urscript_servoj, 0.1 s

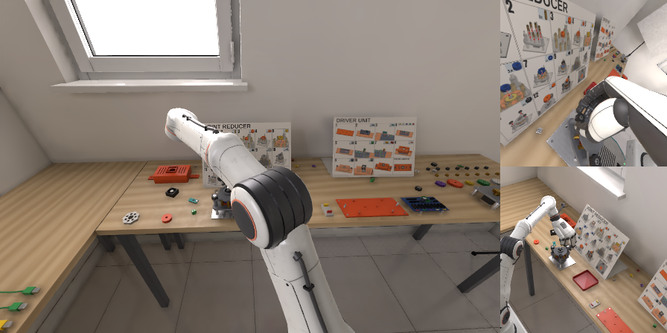R joints -33 29 67 -74 117 69, 639 213 113, 1 1 -100, 25 -97 -1, 18, tips 20 47 176, 35 87 178, 9 86 177, -14 60 80, -31 59 72. Torso joints 280. Base. Camera 30 153 586, 83 -4 -56, -5 -100 0
servoj([-0.5687, 0.5122, 1.1623, -1.2972, 2.0493, 1.2058])
rq_move(221)
set_thumb([0.020, 0.047, 0.176])
set_index([0.035, 0.087, 0.178])
set_middle([0.009, 0.086, 0.177])
set_ring([-0.014, 0.060, 0.080])
set_little([-0.031, 0.059, 0.072])
set_torso([0.280])
set_base([0.000, 0.000, 0.0000])

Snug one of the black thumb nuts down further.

servoj([-0.5682, 0.5123, 1.1646, -1.2943, 2.0473, 1.2060])
rq_move(212)
set_thumb([0.020, 0.043, 0.176])
set_index([0.034, 0.091, 0.178])
set_middle([0.009, 0.090, 0.177])
set_little([-0.031, 0.059, 0.073])
set_base([0.000, 0.000, 0.0001])
